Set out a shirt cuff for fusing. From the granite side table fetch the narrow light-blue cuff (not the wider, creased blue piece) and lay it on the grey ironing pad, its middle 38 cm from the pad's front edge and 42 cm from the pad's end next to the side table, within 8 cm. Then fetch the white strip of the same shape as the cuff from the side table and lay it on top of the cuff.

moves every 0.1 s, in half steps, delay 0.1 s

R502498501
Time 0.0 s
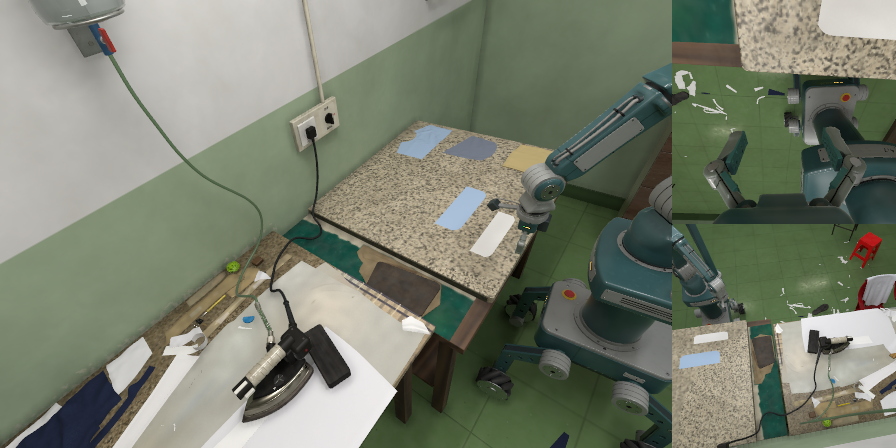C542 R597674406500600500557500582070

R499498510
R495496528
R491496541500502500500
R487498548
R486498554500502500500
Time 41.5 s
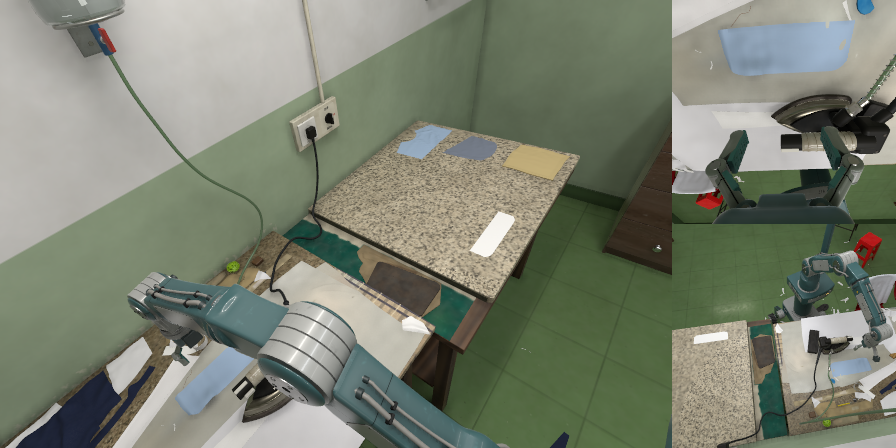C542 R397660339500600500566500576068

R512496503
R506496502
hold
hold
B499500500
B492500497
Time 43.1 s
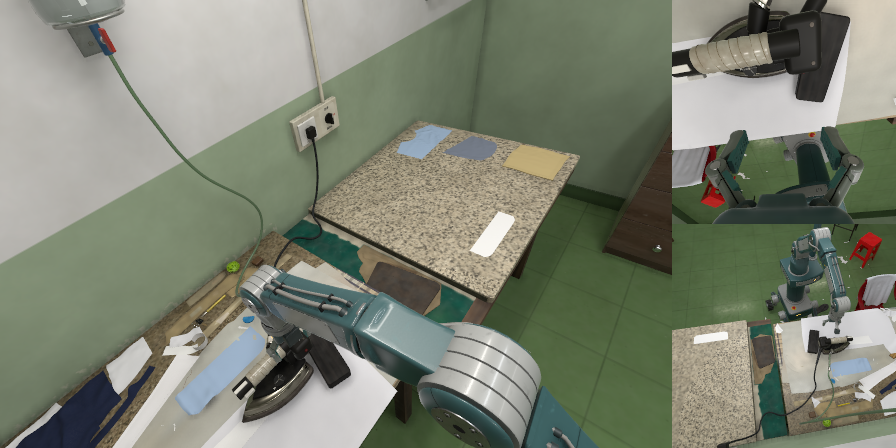C542 R451659336500600500575500566068

B492499496
B500491497
B501478496
B500463494
B498451492
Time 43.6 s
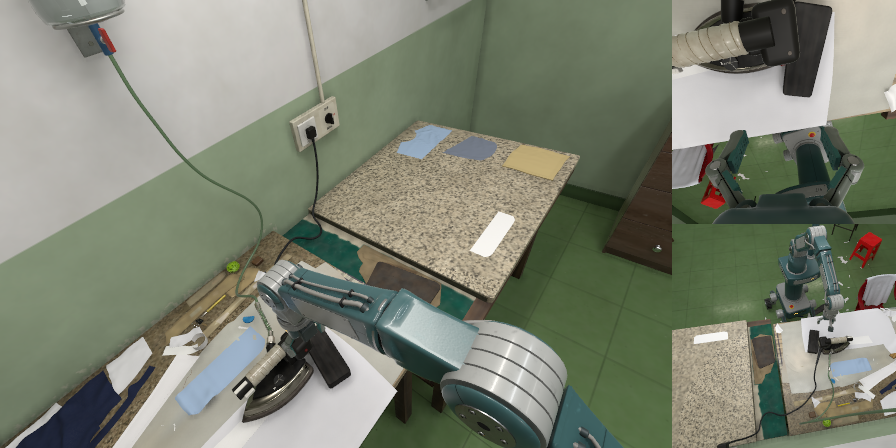C542 R458660340501600500576499565068

B498444490
B498439489
B498438489
B498441489
B498447490
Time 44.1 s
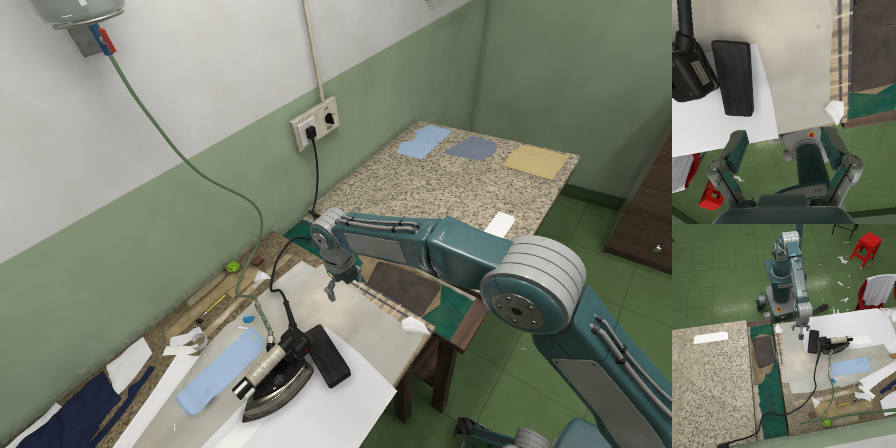C542 R480660373500600500579500562068

B498455491
B499465493
B500477495
hold
hold
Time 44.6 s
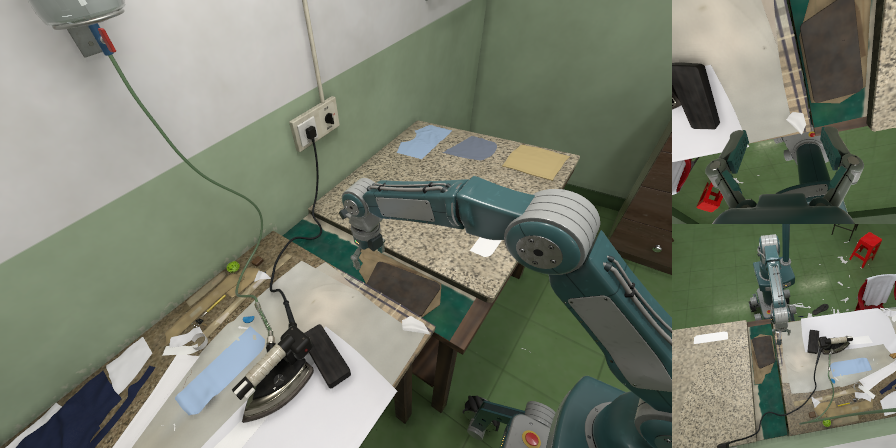C542 R495660393500600499580500559068

hold
hold
hold
hold
hold
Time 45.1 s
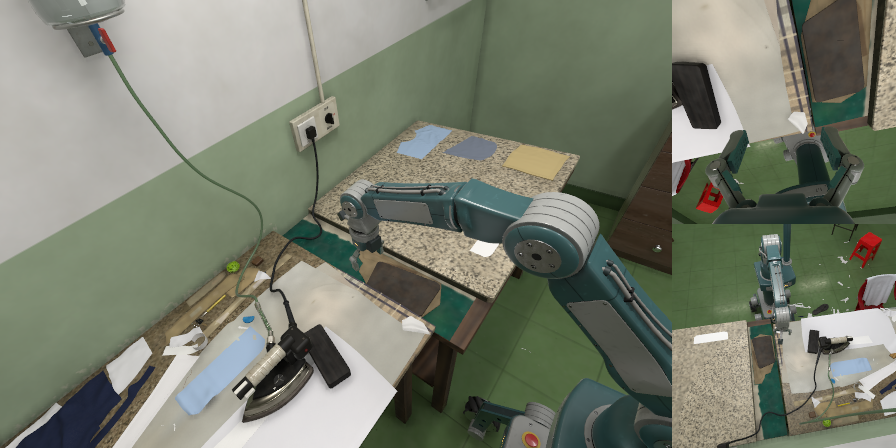C542 R494660391501600500580500559068

hold
hold
hold
R509496505
R516496510
R525498515500498500500
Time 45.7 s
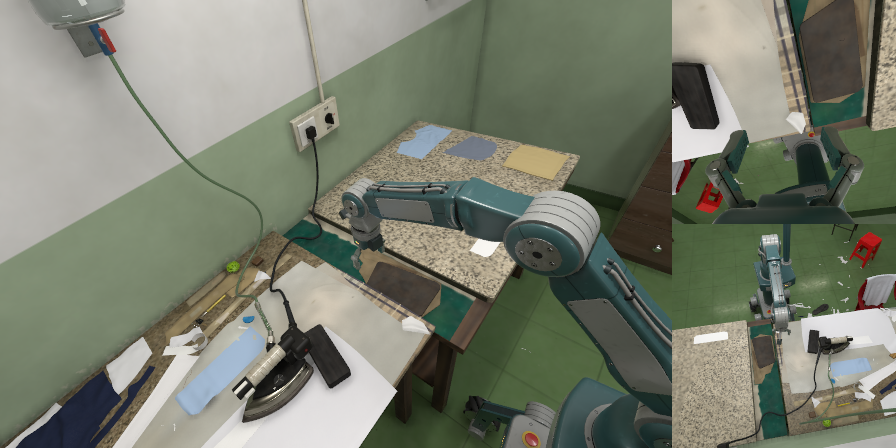C542 R495659392501600500580500559068

R530498518
R539498525500498500500
R546498529500498500497
R553500533500496500500
R559500536500496500496
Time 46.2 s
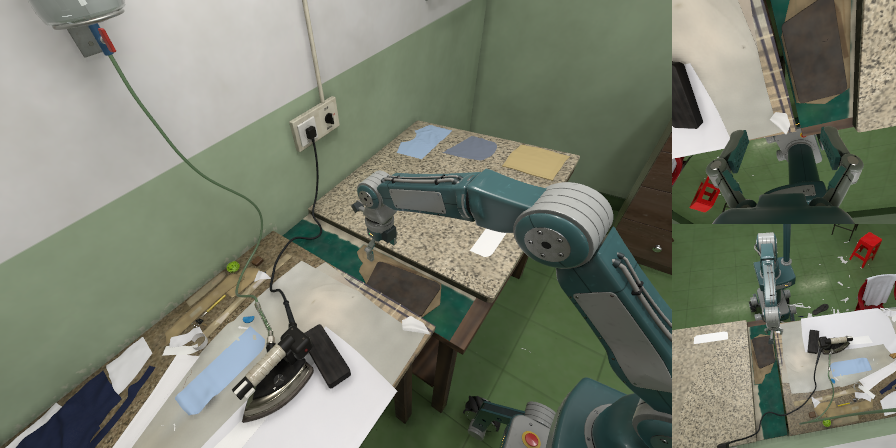C542 R504660399501600500579500561066

R565502542500496500500
R573504544500496500500
R579504546500496500500
R583506547500496500497
R587510548502494501500
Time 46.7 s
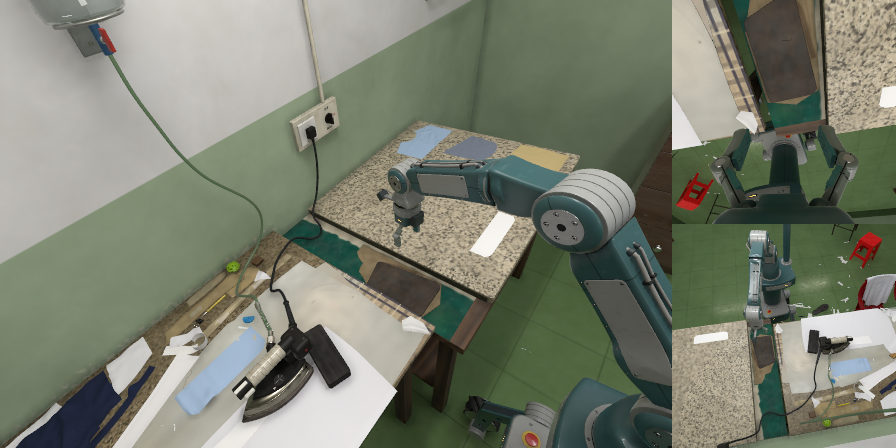C542 R523662411500600499577500564062

R591512547502494501500
R593514546501496498500
R592516545501496498497
R593524546500494500500
R594528544500494500500
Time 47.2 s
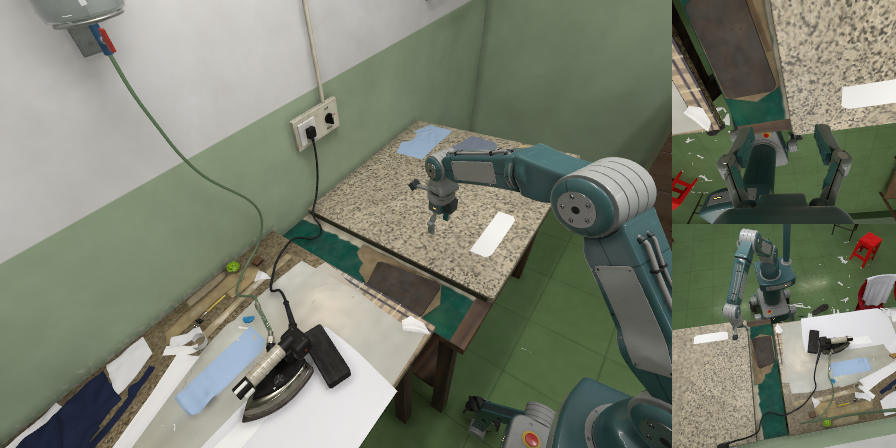C542 R548666424500600500573500568058

R593532541500494500500
R587534538500496500497
R584538535501496498500
R581542532502496499500
R573546528502496501500
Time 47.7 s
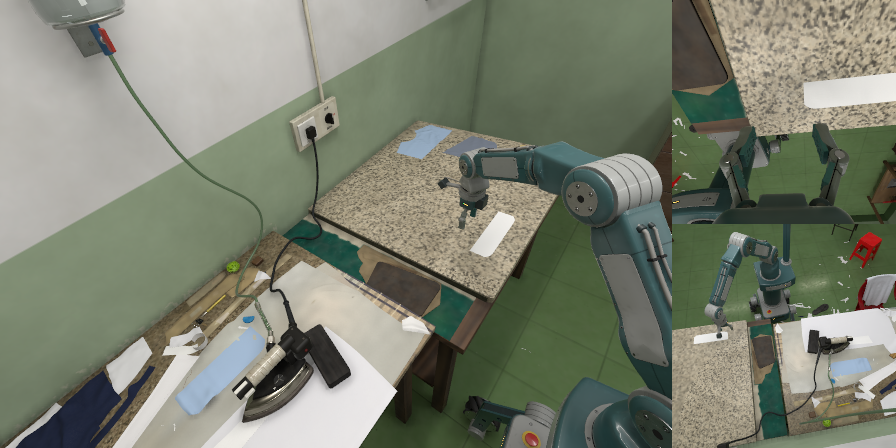C542 R571677435500600499570500571055

R564550523500496500497
R553552518501496498500
R546552514502496499500
R535548509502496501500
R528546505500496500500
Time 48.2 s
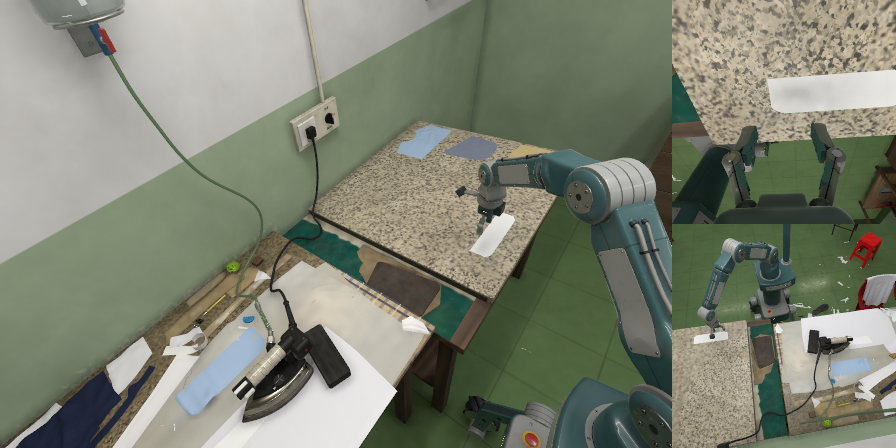C542 R587691441500600500567500574052

R518540503
R512532501
R506522500
R502516499502498501500
R501506496
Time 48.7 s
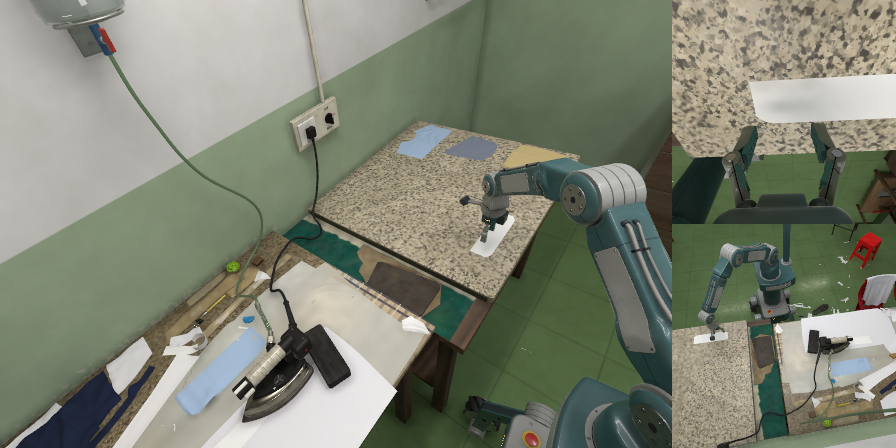C542 R590701442500600500566500575052

R501500496500500500500
R501496498
hold
R501498498
R498512499
R498526501
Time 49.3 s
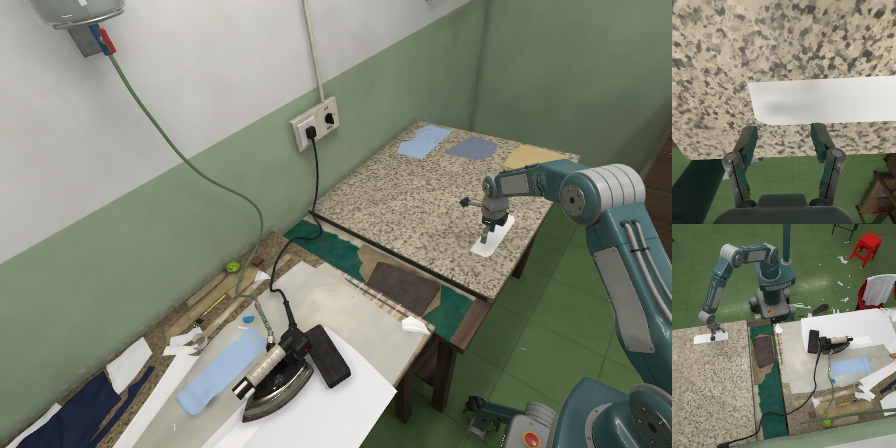C542 R591703442500600500566500575052

R498532499
R499530498
R499528498
R501524498
R501516498
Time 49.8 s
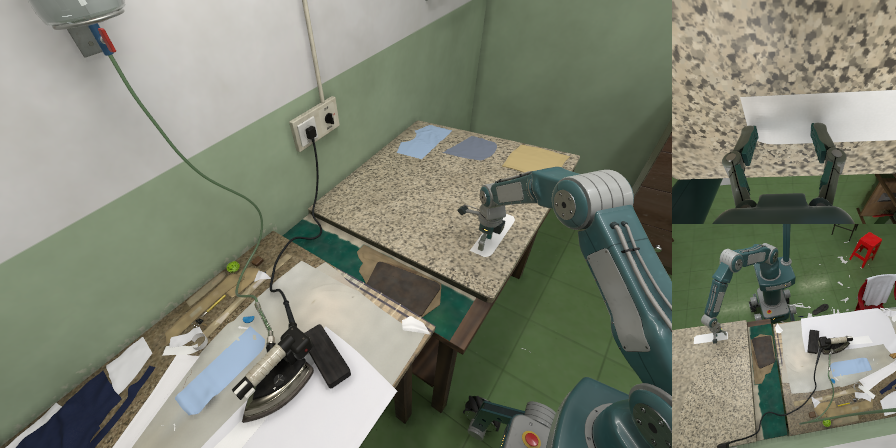C542 R590712443500600500566500575052

R501510498
R501508498
R501506498
hold
R501502498500500500490
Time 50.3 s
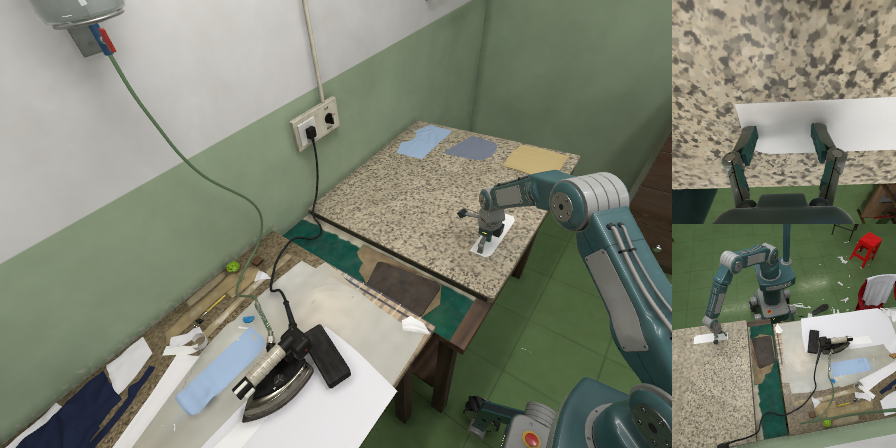C542 R590714443500600500566500575052

R501500498500500500490
R501498496500500500490
R501500496500500500490
R503502497500500500496
R501502496500500500496
